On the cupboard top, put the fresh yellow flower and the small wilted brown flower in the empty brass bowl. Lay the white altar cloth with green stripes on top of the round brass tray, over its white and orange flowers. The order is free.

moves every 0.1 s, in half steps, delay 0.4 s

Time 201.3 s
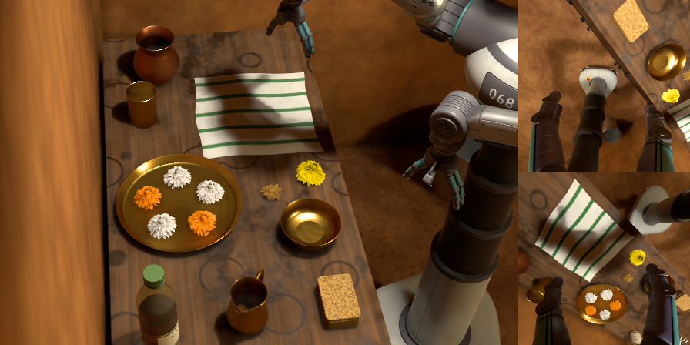C549 R522757569500600500580500440083t500450596i508549597m492549597e545683529 L581757474500600500420500559083t500550596i508451597m492451597e627698448

hold
R504502490500506500500t500504500i500496500m500496500
R513506472500518500500t500505500i500495500m500495500
R519508458500528500500
R521510452500532500500t500504500i500496500m500496500
R521510448500534500500t500504501i500497501m500497501
R523510449500536500500t500519502i500485502m500485502
R523510447500536500500t500501500i500499500m500499500
R523512447500536500500t500507500i500494500m500494500
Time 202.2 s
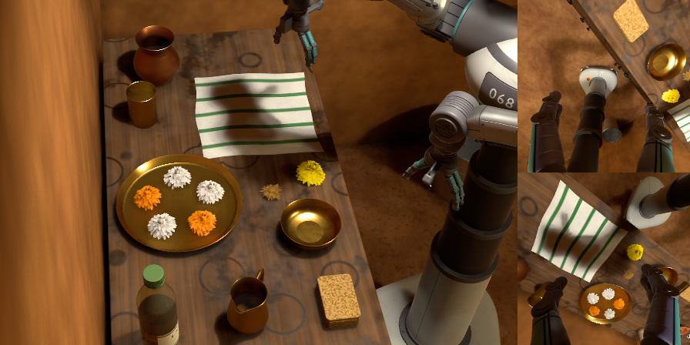C549 R525758562500600500571500429078t500455596i508544597m492544597e547683524 L580757474500600500420500559083t500550596i508451597m492451597e627699448

R523512449498536500500t500517498i500486499m500486499
R523510449498534500500t500495499i500504499m500504499
R521510450500532500500
R519510454500532500500
R517508462500526500500
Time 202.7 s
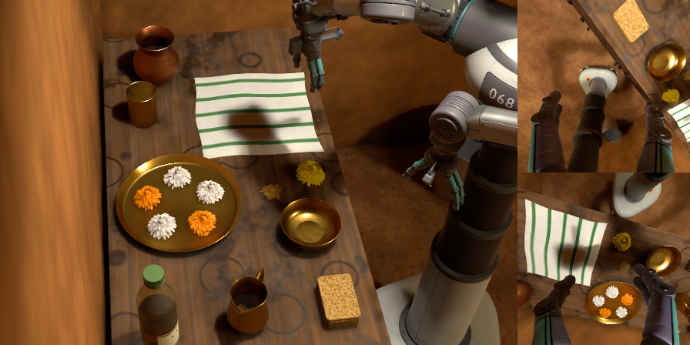C549 R531762548500600501543500410060t500465598i508536598m492536598e554686511 L580757474500600500420500559083t500550596i508451597m492451597e627699448

R513506470498520500500t500497499
R508504482498512500500
hold
hold
hold
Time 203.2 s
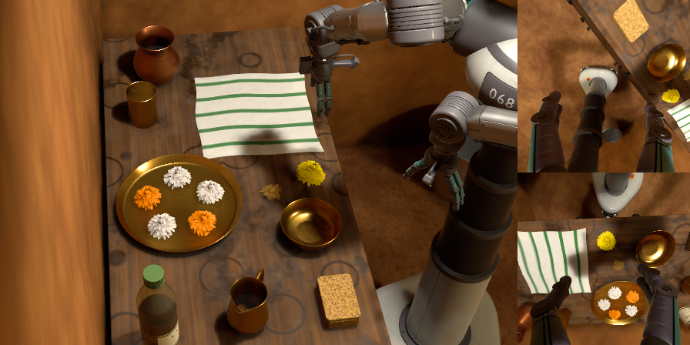C549 R536764536500600500517500402070t500459597i508540597m492540597e564689502 L580757474500600500420500559083t500550596i508451597m492451597e627699448

hold
R500506500e500506502 L502506500e500508500
R500518500e500518502 L500518500e500520500
R500532500e502532500 L500532500e500532500
R500542500e500542500 L500542500e500542500
R502552500e496548500 L500552502e498548500
R502554500e494548500 L500554502e498548500
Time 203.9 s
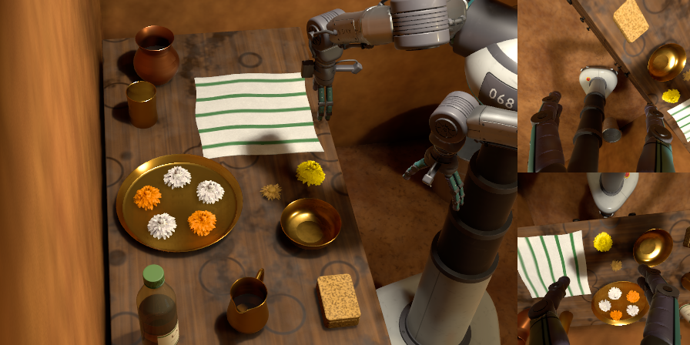C549 R536765534500600500514500401072t500458596i508541597m492541597e566689500 L581757474500600500420500559083t500550596i508451597m492451597e627699448

R500548500e496546500 L502548500e500546500
R500542502e500544500 L502542500e502544498
R500542502e500544500 L500544500e500544500
R500544500e500544500 L500544500e500544500
R500542500e502542500 L500540500e500542500
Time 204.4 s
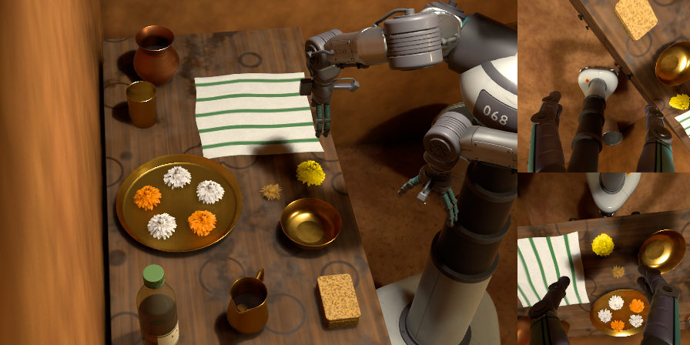C549 R537777534500600500514500401072t500458596i508541597m492541597e565701501 L580770474500600500420500559083t500550596i508451597m492451597e627710448

R500542500e502542500 L500542500e500544500
R500542500e502544500 L500542500e500544500
R500546500e500546498 L500546500e500546500
R500544500e500544498 L502544500e500544500
R502540500e502540500 L502540502e500542500
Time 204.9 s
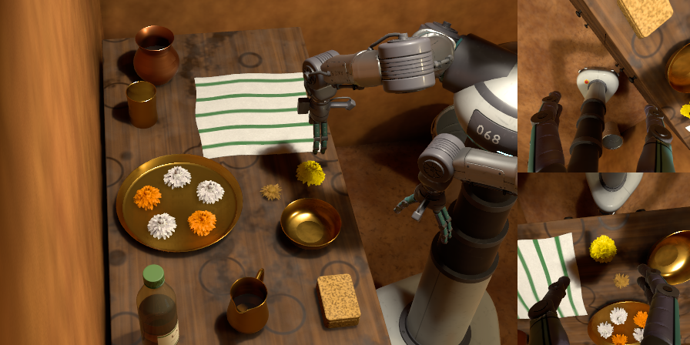C549 R536789534500600500514500401072t500458596i508541597m492541597e565713501 L580781474500600500420500559083t500550596i508451597m492451597e627722448

R502530500e508536500 L500530502e502536500
R500518500e508524500 L500518500e502526500
hold
hold
hold
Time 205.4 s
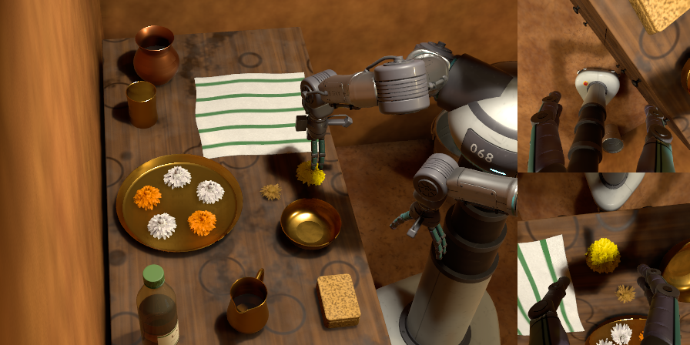C549 R536801534500600500514500401072t500458596i508541597m492541597e565724501 L581793474500600500420500559083t500550596i508451597m492451597e627734448

hold
R502530502
R502558502
R500562502
R500550502
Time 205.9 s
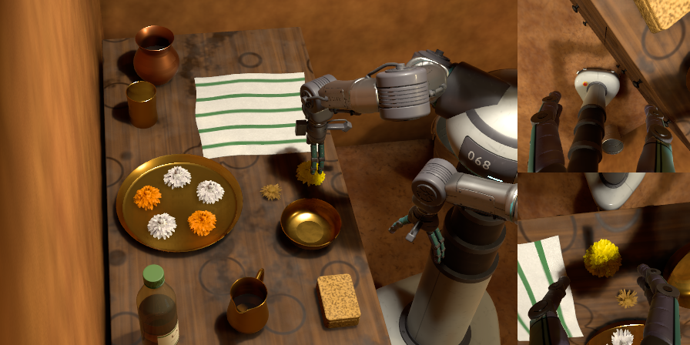C549 R536803534500600500514500401072t500458596i508541597m492541597e566727501 L581795474500600500420500559083t500550596i508451597m492451597e627737448

R502530500
hold
R500500500
hold
hold
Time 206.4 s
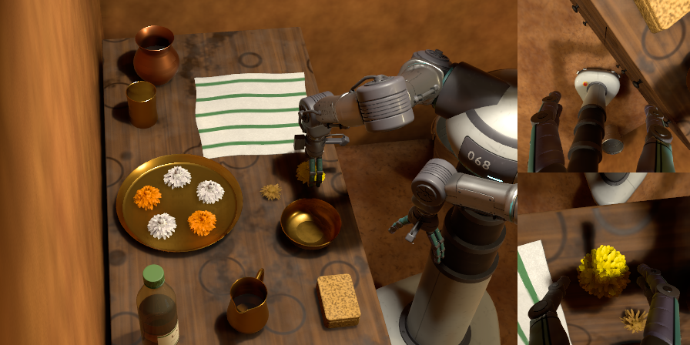C549 R536815535500600500514500401072t500458596i508541597m492541597e559734500 L581796474500600500420500559083t500550596i508451597m492451597e627737448

hold
Rt500504500i500498500m500498500
Rt500506500i500496500m500496500
hold
Ri500496500m500496500
Rt500502500i500496500m500496500
Ri500496500m500496500
Rt500502500i500496500m500496500
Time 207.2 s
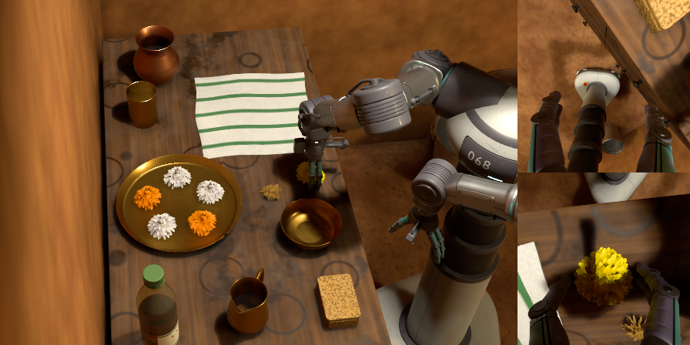C549 R536816535500600500514500401067t500461596i508539597m492539597e558735500 L581796474500600500420500559083t500550596i508451597m492451597e627737448

Rt500503500i500496500m500496500
Rt500503500i500496500m500496500
Rt500503500i500496500m500496500
Rt500499500i500496500m500501500
Ri500496500
Ri500496500
Ri500495500
hold
Rt500507500i500498499m500498500
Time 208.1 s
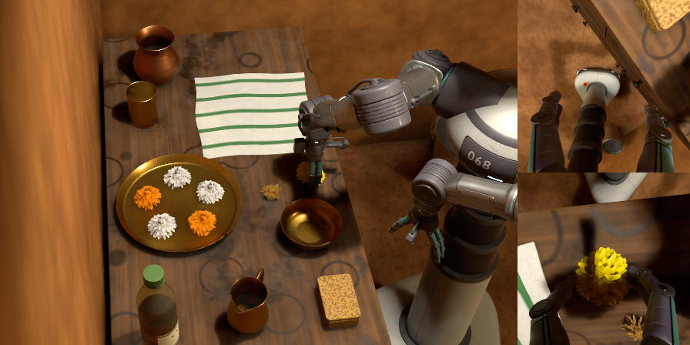C549 R536816535500600500514500401054t500466596i508529597m492532597e558735500 L581796474500600500420500559083t500550596i508451597m492451597e627737448

Rt500512500i500496499m500494500
Rt500514500i500494499m500493500
R500482500i500491499m500493500
R500448500i500490499m500492500
R500424492500504500500t500509499
R503416478500510500500e562440507
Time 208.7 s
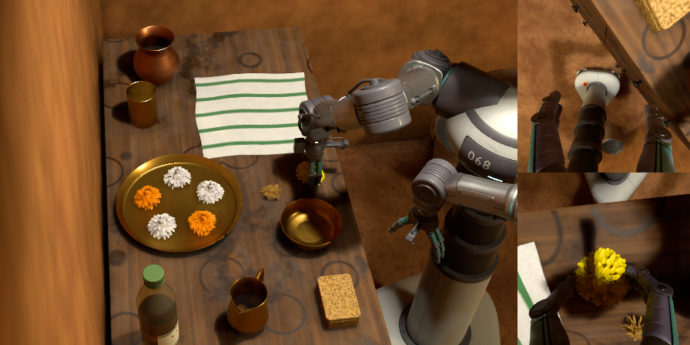C549 R536816535500600500514500401052t500467596i508528597m492532597e558735500 L581796474500600500420500559083t500550596i508451597m492451597e627737448

R503434460500520500500e564448509
R503466438500530500500e558472499
R504490424502536498500e548494491
R504500418500538500500e538496493
R506500418500538500500e528490501
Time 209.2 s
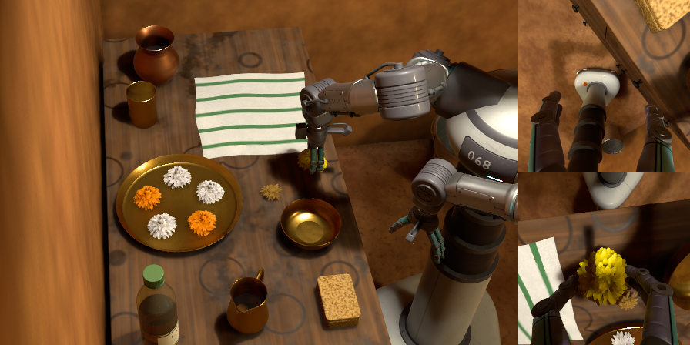C549 R537802532500600500510500401049t500468596i508527597m492531597e568725501 L581796474500600500420500559083t500550596i508451597m492451597e627737448

R506500418500538500500e518488506
R504500420498538500500e510492506
R504500426498536500500e504498502
R503508440500530500500e496502498
R503524460500520500500e484506496
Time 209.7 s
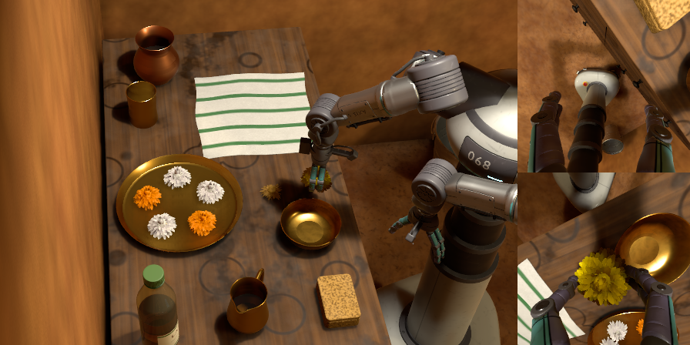C549 R538798513500600501480501402049t500468596i508526597m492530597e580721501 L581795474500600500420500559083t500550596i508451597m492451597e627737448

R500524480500510500500e482508498
R500512492
hold
hold
hold
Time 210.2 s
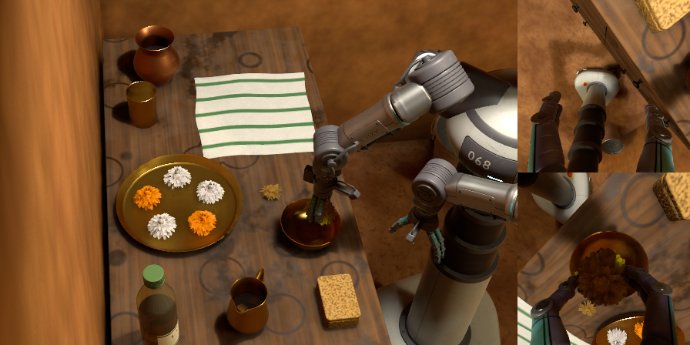C549 R538801496500600501453501412049t500468596i508526597m492530597e580721501 L581795474500600500420500559083t500550596i508451597m492451597e627737448

R500524502e480504502
R500546502e462510501
R500552500e456514501
R500544500e460514503
R500526500
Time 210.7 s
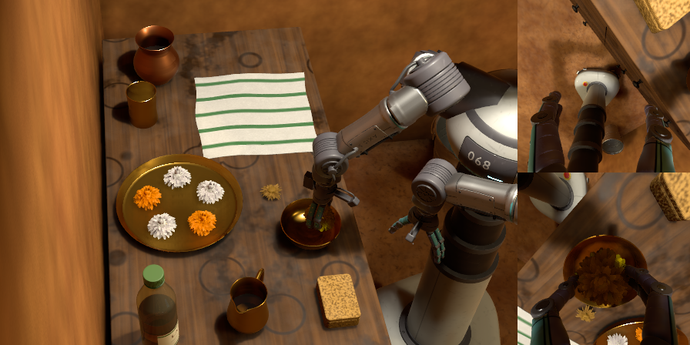C549 R538803494500600501452501412049t500468596i508526597m492530597e579721500 L581796474500600500420500559083t500550596i508451597m492451597e627737448

hold
hold
R502500500
Rt500508500i500494500m500496500
Rt500503500i500498500m500499500
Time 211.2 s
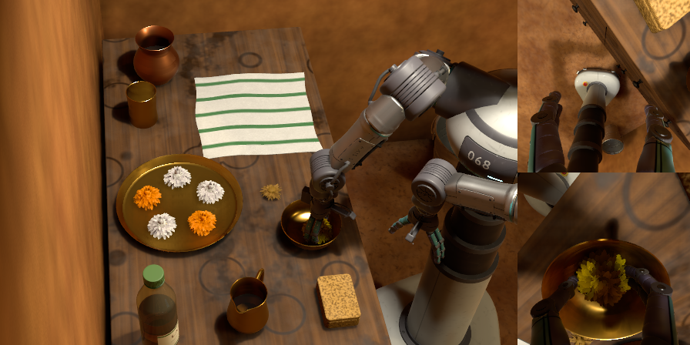C549 R538813495500600501452501412049t500468596i508526597m492530597e570725501 L581796474500600500420500559083t500550596i508451597m492451597e627737448

Rt500499500i500501500m500501500
hold
Rt500499500i500501500m500501500
Rt500499500i500501500m500501500
Rt500498500i500502500m500502500
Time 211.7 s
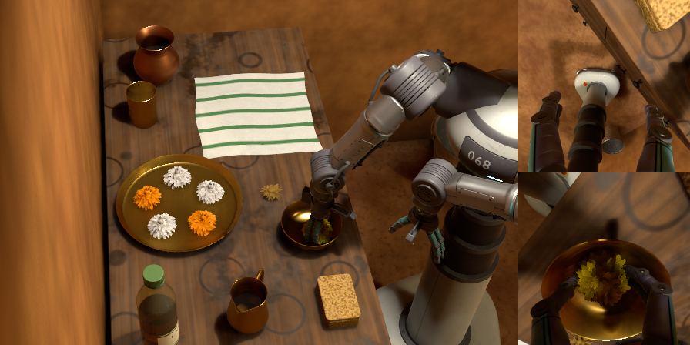C549 R538813495500600501452501412050t500467596i508527597m492531597e569725501 L581796474500600500420500559083t500550596i508451597m492451597e627737448

hold
R500494500
R500470500t500501500i500503500
R498446504500502500500i500504500m500499499
R486436518500506500500t500502500i500503500
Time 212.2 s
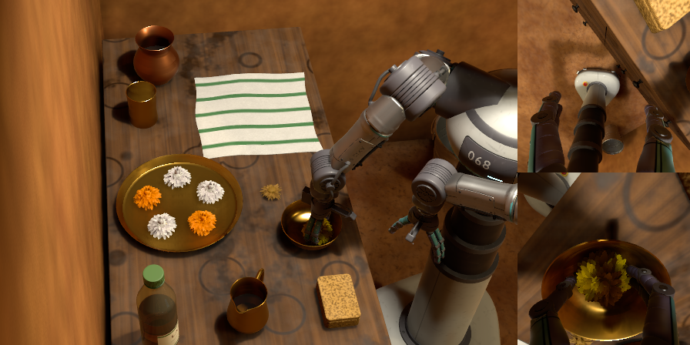C549 R538813495500600501452501412055t500465596i508529597m492533597e570725501 L581796474500600500420500559083t500550596i508451597m492451597e627737448

R469442537500508500500
R453462555500512500500e471478533
R442484567500516500500
R438496573500516500500
R440502573500516500500
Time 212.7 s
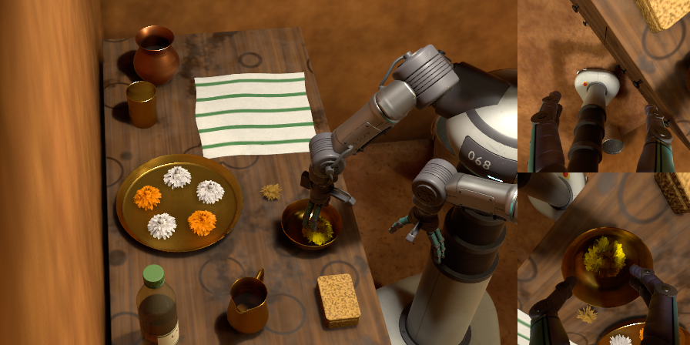C549 R536802497500600501450501414055t500466596i508532597m492532597e574720503 L581796474500600500420500559083t500550596i508451597m492451597e627737448

R444508567500514500500
R453514555500512500500e449512529
R471524533500508500500e462514521
R490530514
R498520504
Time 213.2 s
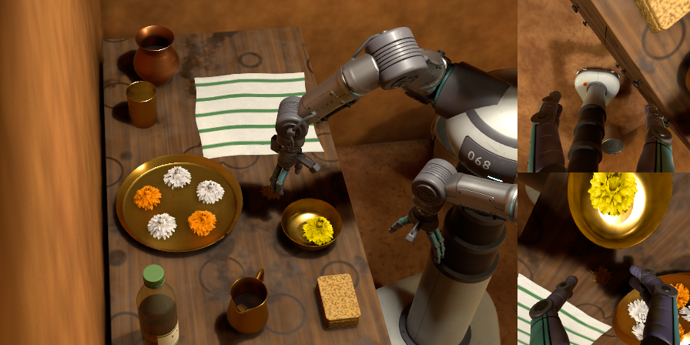C549 R521799515501600500438500421055t500466596i508532597m492532597e563718511 L581796474500600500420500559083t500550596i508451597m492451597e627737448

R500506500
hold
hold
R500526500t500502500i500498500m500498500
R500550500t500507500i500495500m500494500
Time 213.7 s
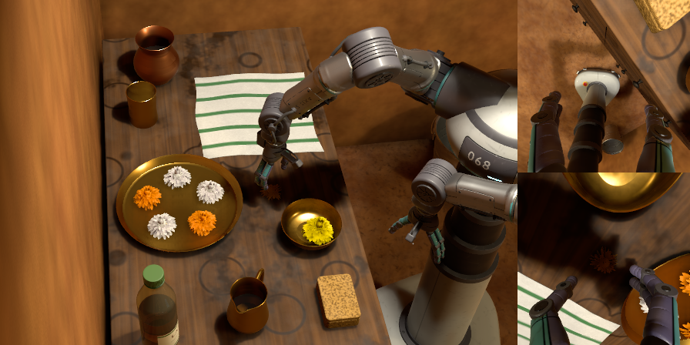C549 R516805521501600500435501424055t500466596i508532597m492532597e553721516 L581796474500600500420500559083t500550596i508451597m492451597e627737448

R500556500t500501500i500499500m500498500
R502550500m500501500
R502538500
R500526500t500499500
R500512500
hold
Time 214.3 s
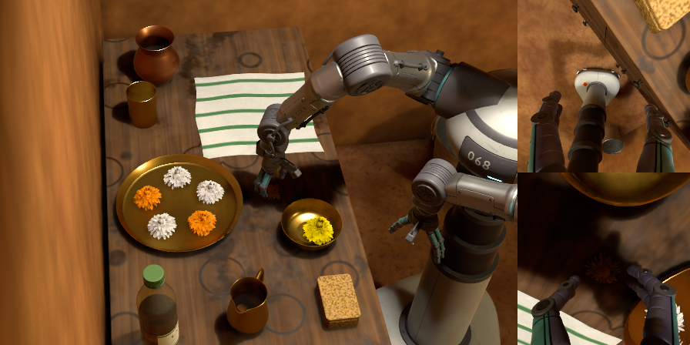C549 R516813521501600500435501424048t500470596i508530597m492529597e549726515 L580796474500600500420500559083t500550596i508451597m492451597e627737448

Ri500501501m500501501
hold
Rt500502500i500498501m500498501
R500504500t500506501i500494501m500494501e496500504
R500500502t500509500
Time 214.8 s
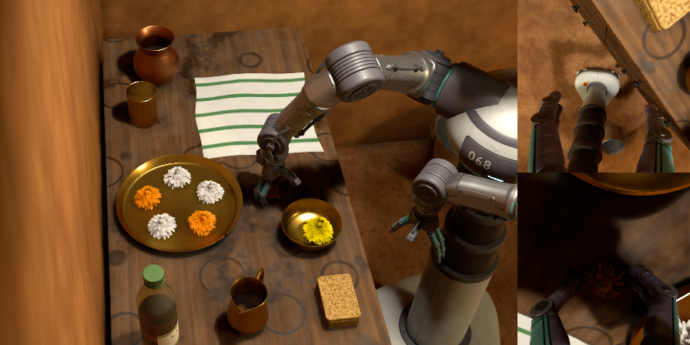C549 R516818521500600500435500424051t500468596i508530596m492530596e547729516 L581796474500600500420500559083t500550596i508451597m492451597e627737448

R502498502t500510500
Rt500505500i500495500m500495500
Ri500495500m500495500
R500500500i500499500m500499500
Rt500507498i500497499m500496499
Rt500509498i500496499m500495499
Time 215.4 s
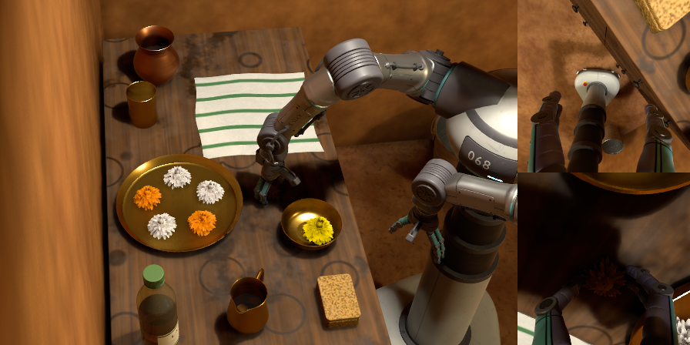C549 R516818521500600500435500424041t500475596i508527597m492527597e546729516 L581796474500600500420500559083t500550596i508451597m492451597e627737448

Rt500509498i500495499
Rm500494500
Ri500495500
Rm500493500
R500494500m500493499
